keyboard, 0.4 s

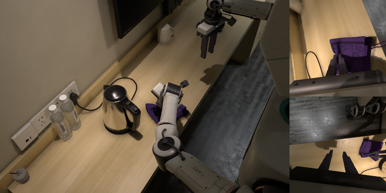R 242 791 951, 0 100 0, -74 0 -67, 42. L 21 960 801, -16 85 50, 67 47 -58, 9. Camera 1739, -4 75 66, 100 5 0

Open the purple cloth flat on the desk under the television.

L> a1 r3 w2 z21
